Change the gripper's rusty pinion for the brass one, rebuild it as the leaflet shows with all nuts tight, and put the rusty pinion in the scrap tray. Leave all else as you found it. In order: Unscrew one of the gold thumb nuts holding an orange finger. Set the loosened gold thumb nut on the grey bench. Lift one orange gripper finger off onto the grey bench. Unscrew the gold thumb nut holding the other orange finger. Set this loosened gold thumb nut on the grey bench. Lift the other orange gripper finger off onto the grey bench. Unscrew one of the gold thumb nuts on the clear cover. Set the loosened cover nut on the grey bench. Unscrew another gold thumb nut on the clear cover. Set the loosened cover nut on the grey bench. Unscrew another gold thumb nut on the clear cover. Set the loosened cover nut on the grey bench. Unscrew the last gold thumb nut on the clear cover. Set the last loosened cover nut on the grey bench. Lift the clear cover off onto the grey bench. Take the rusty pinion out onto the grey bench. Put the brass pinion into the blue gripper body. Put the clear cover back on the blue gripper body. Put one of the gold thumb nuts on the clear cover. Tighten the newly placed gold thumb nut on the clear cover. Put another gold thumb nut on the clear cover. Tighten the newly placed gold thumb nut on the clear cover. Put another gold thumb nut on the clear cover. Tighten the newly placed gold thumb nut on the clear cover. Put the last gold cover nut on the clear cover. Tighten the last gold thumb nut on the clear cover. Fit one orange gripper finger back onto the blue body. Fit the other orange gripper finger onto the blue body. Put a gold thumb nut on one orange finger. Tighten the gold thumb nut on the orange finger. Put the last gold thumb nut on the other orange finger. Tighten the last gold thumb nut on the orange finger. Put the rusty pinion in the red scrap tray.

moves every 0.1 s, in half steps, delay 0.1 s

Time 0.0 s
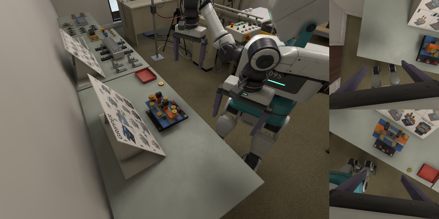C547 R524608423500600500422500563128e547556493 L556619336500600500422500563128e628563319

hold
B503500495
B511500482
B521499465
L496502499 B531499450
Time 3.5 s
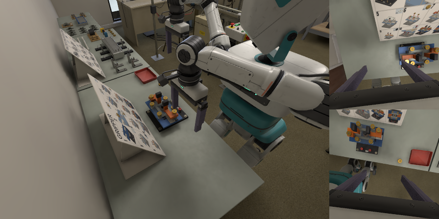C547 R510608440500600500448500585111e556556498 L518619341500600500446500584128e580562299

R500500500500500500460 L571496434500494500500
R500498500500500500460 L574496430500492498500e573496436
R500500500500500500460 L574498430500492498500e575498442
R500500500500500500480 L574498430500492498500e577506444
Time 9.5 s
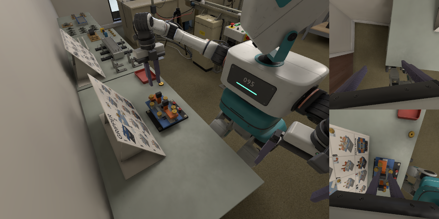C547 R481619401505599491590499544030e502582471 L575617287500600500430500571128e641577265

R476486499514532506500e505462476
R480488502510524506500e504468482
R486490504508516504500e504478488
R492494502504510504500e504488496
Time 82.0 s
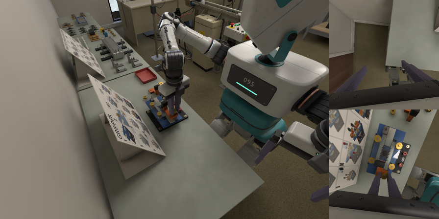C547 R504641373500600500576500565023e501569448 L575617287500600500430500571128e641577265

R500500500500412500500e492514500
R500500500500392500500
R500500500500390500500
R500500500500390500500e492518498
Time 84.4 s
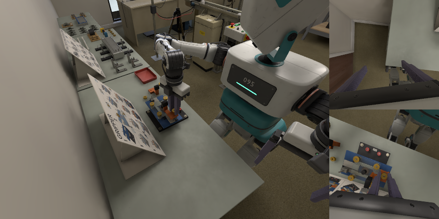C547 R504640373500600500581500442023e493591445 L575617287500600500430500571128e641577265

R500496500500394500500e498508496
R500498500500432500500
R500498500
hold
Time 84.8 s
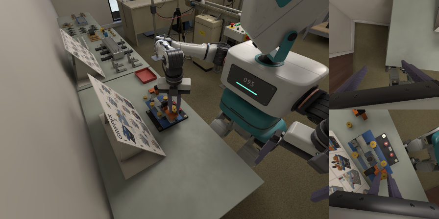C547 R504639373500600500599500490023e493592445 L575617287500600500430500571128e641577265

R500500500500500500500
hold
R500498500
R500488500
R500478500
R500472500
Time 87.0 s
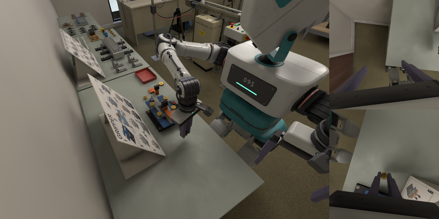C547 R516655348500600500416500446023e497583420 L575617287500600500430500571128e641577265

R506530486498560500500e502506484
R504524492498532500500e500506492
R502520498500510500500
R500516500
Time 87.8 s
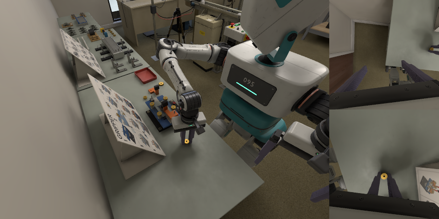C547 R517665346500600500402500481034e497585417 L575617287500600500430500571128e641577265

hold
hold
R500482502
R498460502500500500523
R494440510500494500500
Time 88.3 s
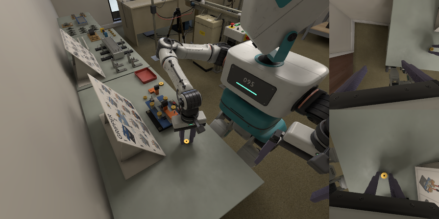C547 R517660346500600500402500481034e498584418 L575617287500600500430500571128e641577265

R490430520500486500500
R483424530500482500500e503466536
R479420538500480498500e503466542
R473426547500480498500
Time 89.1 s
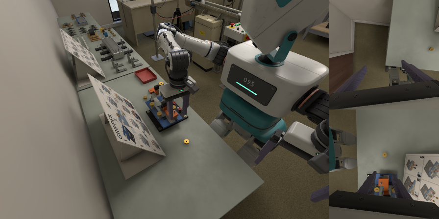C547 R506634366500600499410500455057e497577440 L575617287500600500430500571128e641577265

R475512543500488500500e499510544
R487530524
R496544508502498500500
R498546500
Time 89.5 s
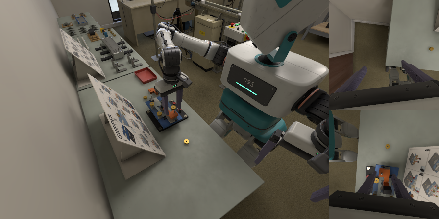C547 R502640372501600500413500450057e496580447 L575617287500600500430500571128e641577265

R500540498
R500524500
hold
hold
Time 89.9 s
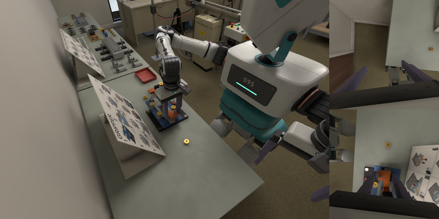C547 R502645372501600500413500450057e495583447 L575617287500600500430500571128e641577265

hold
R500500498
R500500498500498502460
R502500498500498502460
R502500500500498500460
R500500500
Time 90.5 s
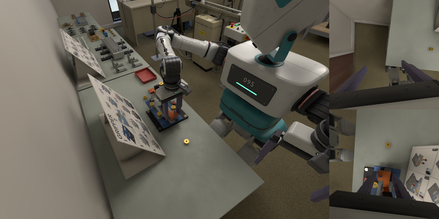C547 R502645372500600500414500449049e495582446 L575617287500600500430500571128e641577265

R500500500500500500490
R500500500500500500490
R500500500500500500490
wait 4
R500488500
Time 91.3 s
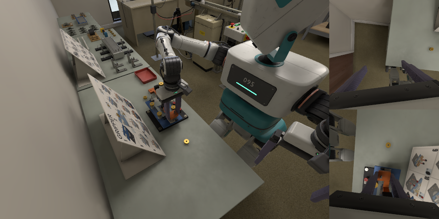C547 R502645372500600500414500449044e495582446 L575617287500600500430500571128e641577265

R500474500
R500454500
R500442500e510470498
R500456500
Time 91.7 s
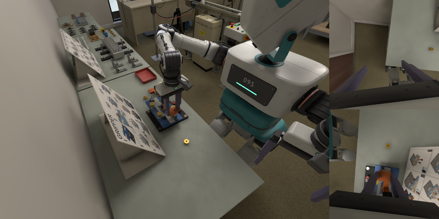C547 R502636372500600500414500449044e497579446 L575617287500600500430500571128e641577265

R502478494
R509488466
R517488434
R522504416
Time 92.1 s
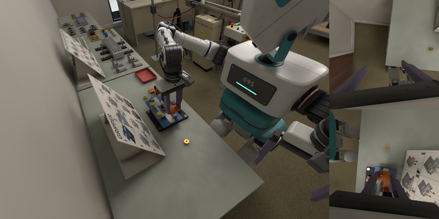C547 R504632365500600500414500449044e497576438 L575617287500600500430500571128e641577265

R524526413e508500418
R522544416e510506424
R520556420
R520562424
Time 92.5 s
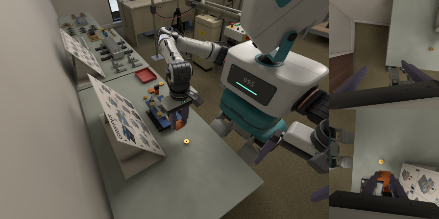C547 R509641346500600501414500449044e499578420 L575617287500600500430500571128e641577265

R518566428
R518564428
R518562430
R515552444e519524448
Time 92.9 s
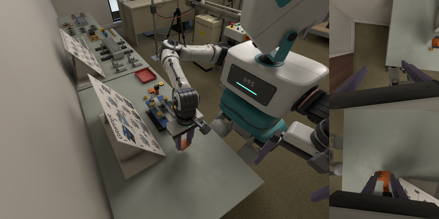C547 R513655331500600501414501449044e503585404 L575617287500600500430500571128e641577265

R509540458
R504528478 L500500500
R502524494
R500520500
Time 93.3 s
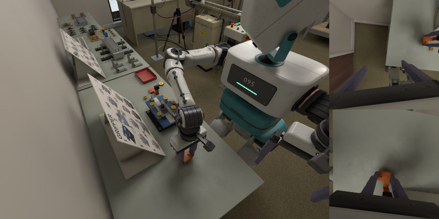C547 R515662325500600500414500449044e505589399 L575617287500600500430500571128e641577265

R498520500500500500513
hold
R500504500
hold
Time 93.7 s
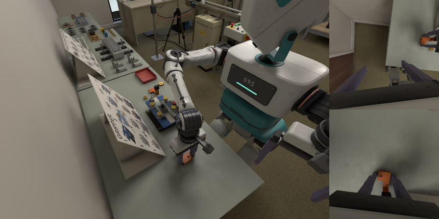C547 R515665325500600500414500449057e505590399 L575617287500600500430500571128e641577265

hold
hold
R500470500
R500442500
R500436500498500500500e506466506
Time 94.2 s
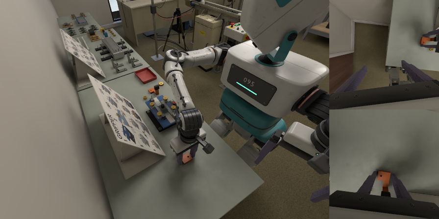C547 R515658325500600500414500449057e505588399 L575617287500600500430500571128e641577265

R500444500e508468504
R500446502
R500450504500506500477
R496458520500534500500
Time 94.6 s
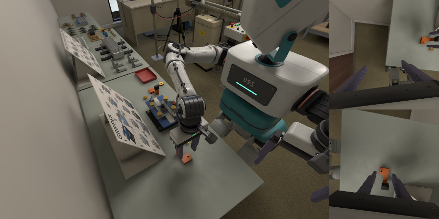C547 R515648325500600499414499450057e506582400 L575617287500600500430500571128e641577265

R491468538500566498500e491470534
R489478554500584498500e487466550
R489484562502592500500
R489486566502596500500
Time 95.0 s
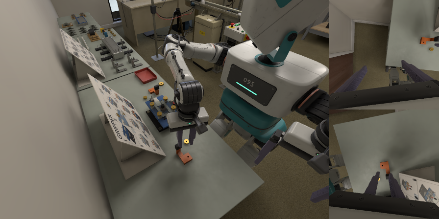C547 R513641334500600499400500498034e504575411 L575617287500600500430500571128e641577265

R489486566500596498500
R487486566500594498500e495470566
R487484566502594498500
R489484566502596498500
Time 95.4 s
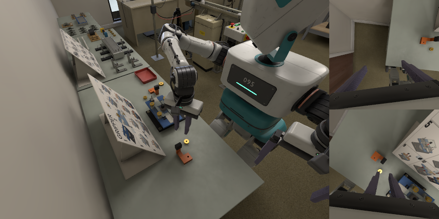C547 R510638350500600499430500571034e502569426 L575617287500600500430500571128e641577265

R489486566500596498500e505476566
R489486566500596500500e511474564
R489484566502596500500e513476562
R487484566502594498500e515480562
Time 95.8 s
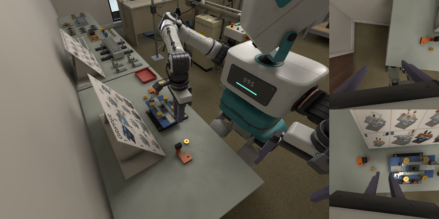C547 R508635363499600499486501599034e504564441 L575617287500600500430500571128e641577265

R487486566500594498500e517482562
R489492564500594498500e517486560
R491498560502590498500e517490554
R491506550502574500500
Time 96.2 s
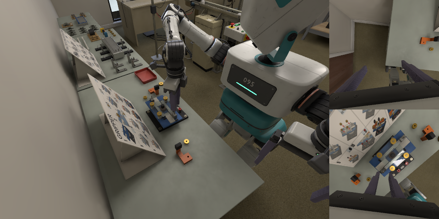C547 R505633377500600499555501584034e507561454 L575617287500600500430500571128e641577265

R493514536502554500500
R496530518502530500500
R498544504
R500546500
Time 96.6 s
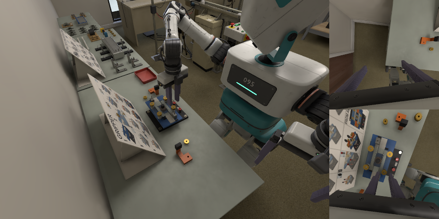C547 R504637384500600500580500560034e507562458 L575617287500600500430500571128e641577265

R500538500
R500522500
R500508500
hold
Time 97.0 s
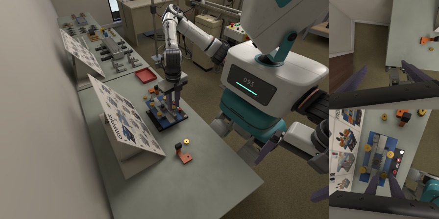C547 R504644384500600500580500561034e506564458 L575617287500600500430500571128e641577265

hold
R500500500500500500466
hold
hold
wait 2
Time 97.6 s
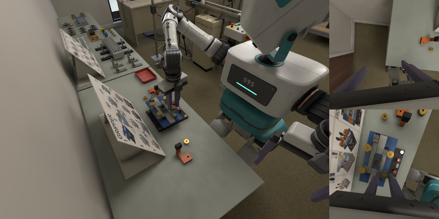C547 R504644384500600500580500561023e506564458 L575617287500600500430500571128e641577265

hold
R500500500500492500500
R500500500500454500500e498504502
R500500500500414500500
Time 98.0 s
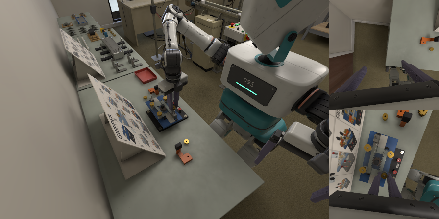C547 R504644384500600500575500566023e506565458 L575617287500600500430500571128e641577265

R500500500500396500500
R500500500500392500500e488522504
R500500500500390500500
R500500500500390500500e490518502
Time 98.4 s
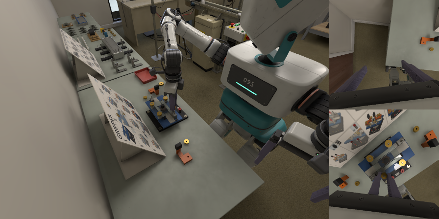C547 R504644384500600500507500600021e503570459 L575617287500600500430500571128e641577265

R500500500500392500500
R500500500500392500500
R500500500500392500500e492518502
R500500500500392500500
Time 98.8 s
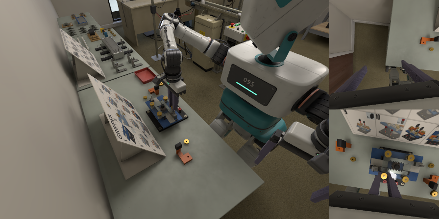C547 R504644383500600500432500573021e501574459 L575617287500600500430500571128e641577265

R500500500500392500500
R500500502500392500500e494514502
R500500502500392500500
R500500502500392500500
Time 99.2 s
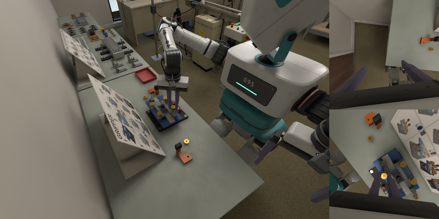C547 R504644383500600500400500500021e499578459 L575617287500600500430500571128e641577265

R500500502500394500500e494514500
R500500502500394500500
R500500500500392500500
R500500500500392500500e496512500
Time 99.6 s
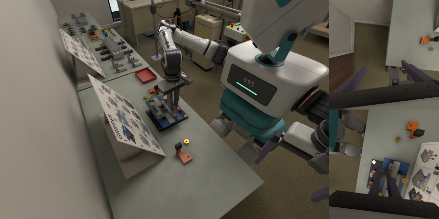C547 R504644383500600500431500428021e498581458 L575617287500600500430500571128e641577265

R498500500500392500500
R498500500500392500500
R498500500498392500500e496512502
R498500500498392500500
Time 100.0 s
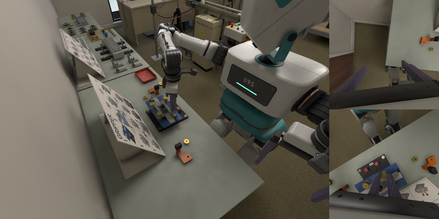C547 R504644384501600500506500400021e497584458 L575617287500600500430500571128e641577265

R498500500498392502500
R498500500498392502500e498510500
R500500500500392500500
R500500500500400500510
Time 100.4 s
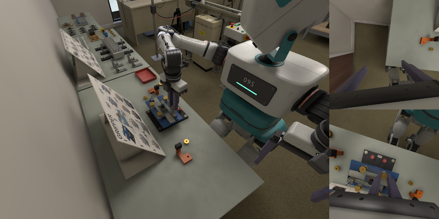C547 R504644384500600500577500436021e496587458 L575617287500600500430500571128e641577265

R500500500498438500507
R500500500500478500500
R500500500500496500500
hold
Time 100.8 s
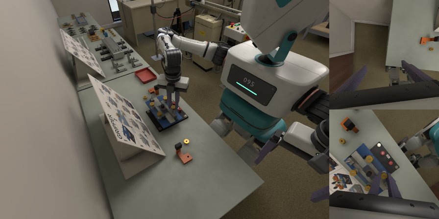C547 R504644384500600500595500470031e495588458 L575617287500600500430500571128e641577265

hold
R500500500500508500500
R500500500500550500500e504488502
R500500500500594500500
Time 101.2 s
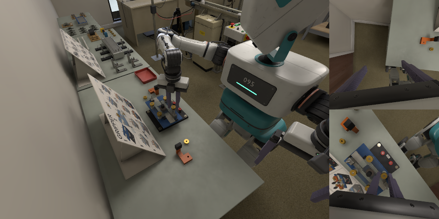C547 R504644384500600500593500463028e496587458 L575617287500600500430500571128e641577265

R500498500500614500500
R500500500500618500500e504486502
R500500498500618500500
R500500498500618500500e506482502
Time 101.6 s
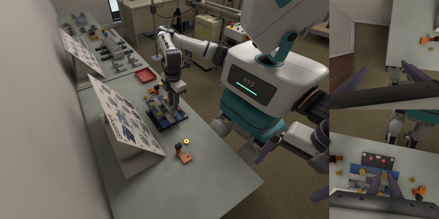C547 R504644384500600500533500406028e497585458 L575617287500600500430500571128e641577265

R500500500500618500500
R500500500500618500500e506482502
R500500500500618498500
R500500500500618500500e506482502
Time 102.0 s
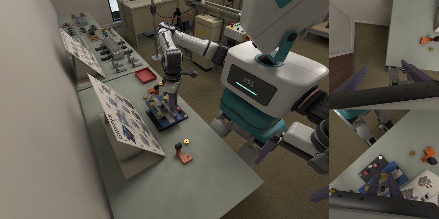C547 R504644384500600500447500415028e498581459 L575617287500600500430500571128e641577265

R500500500500618500500
R500500500500618500500e508482502
R500500500500618498500
R500500500500618500500e508482500
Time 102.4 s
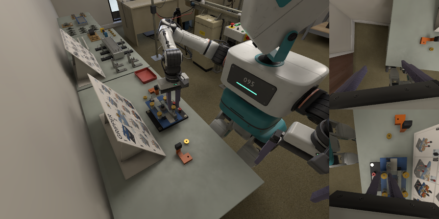C547 R504644384500600500401500488028e499577459 L575617287500600500430500571128e641577265

R500500500500618500500
R500500500500618498500e510478500
R500500500500618498500
R500500500500618500500
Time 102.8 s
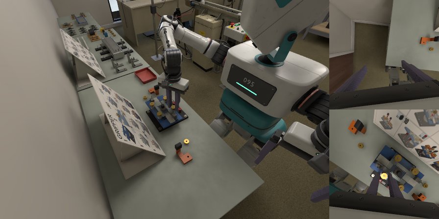C547 R503644384500600500429500570028e501573459 L575617287500600500430500571128e641577265

R502500500500618500500e510480500
R500500500500618500500
R500500500500618500500e512476498
R500500500500618500500
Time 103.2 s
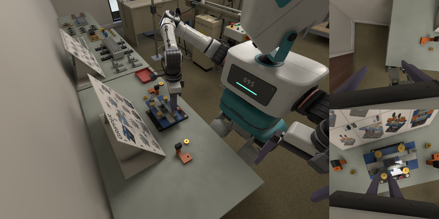C547 R504644384500600500510500599028e504568458 L575617287500600500430500571128e641577265

R500498500500618500500e516474498
R500500500498610500500
R500500500498568500500
hold
